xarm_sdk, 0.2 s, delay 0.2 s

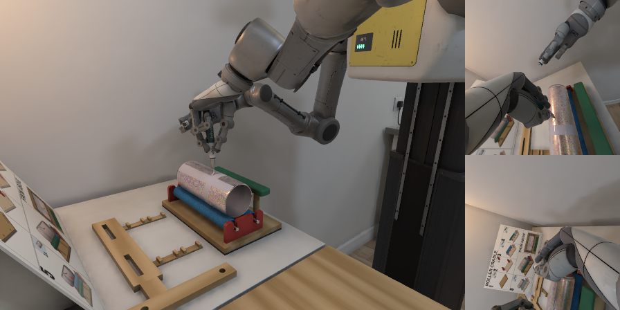R 545 -163 210, 47 88 -5, 73 -42 -53, 3, tips 17 40 134, 26 59 135, 7 59 135, -11 46 60. L 510 -16 183, 4 2 -100, -69 73 -2, 2, tips 17 -40 133, 26 -57 135, 6 -59 136, -11 -47 60. Base. Camera 633 617 351, -25 -93 -28, -97 26 1
right.set_servo_cartesian([544.8, -162.5, 210.0, -95.4, -57.6, -23.7])
right.set_gripper_position(24)
right.move_thumb(16.8, 40.0, 134.1)
right.move_index(25.8, 59.0, 134.7)
right.move_middle(6.6, 59.3, 135.4)
right.move_ring(-10.8, 46.3, 60.3)
left.set_servo_cartesian([510.0, -16.2, 183.0, -179.1, 2.4, -136.5])
left.set_gripper_position(13)
left.move_thumb(16.9, -40.3, 133.5)
left.move_index(26.1, -57.2, 135.2)
left.move_middle(6.3, -59.0, 135.6)
left.move_ring(-10.7, -47.0, 60.3)
base.move(0.0, 0.0, 0.0)

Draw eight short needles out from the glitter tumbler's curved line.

right.set_servo_cartesian([544.8, -162.7, 210.0, -95.4, -57.6, -23.7])
right.set_gripper_position(0)
right.move_thumb(11.9, 52.3, 129.1)
right.move_index(25.3, 56.0, 133.7)
right.move_middle(5.9, 50.4, 130.8)
right.move_ring(-10.8, 46.3, 60.2)
left.set_servo_cartesian([511.8, -19.3, 182.7, -179.0, 2.4, -136.5])
left.set_gripper_position(0)
left.move_thumb(17.9, -48.9, 130.3)
left.move_index(24.5, -53.3, 133.1)
left.move_middle(6.2, -53.0, 132.8)
base.move(0.1, -0.1, 0.0)
